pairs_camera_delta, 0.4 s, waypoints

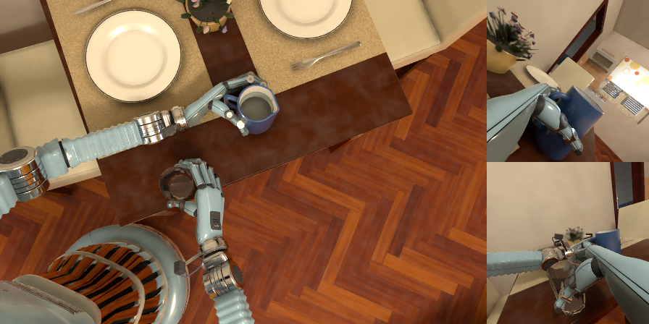R -151 55 1088, -75 -18 64, 24 -97 0, 69, tips 16 44 129, 25 131 128, 6 129 127, -11 127 122, -28 129 106. L 24 -120 1109, 85 52 11, -52 85 -7, 90, tips 16 -37 128, 25 -143 128, 7 -144 127, -11 -143 122, -28 -142 106. Camera 1148, 0 -12 -99

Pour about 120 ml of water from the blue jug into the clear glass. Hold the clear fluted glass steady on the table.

R: position x=+0 y=+0 z=+0 rotation rx=-0.1 ry=+0.0 rz=+0.0 grip=-15 thumb thumb_x=+0 thumb_y=+13 thumb_z=+0 index index_x=-1 index_y=-15 index_z=-1 middle middle_x=+0 middle_y=-7 middle_z=+0 ring ring_x=+0 ring_y=-1 ring_z=+0 little little_x=+0 little_y=+0 little_z=+0 | L: position x=-9 y=-5 z=-17 rotation rx=+0.0 ry=+0.2 rz=+0.7 grip=-15 thumb thumb_x=+1 thumb_y=-18 thumb_z=+1 index index_x=-1 index_y=+17 index_z=+2 middle middle_x=+0 middle_y=+9 middle_z=+1 ring ring_x=+0 ring_y=+6 ring_z=+1 little little_x=+0 little_y=+0 little_z=+0
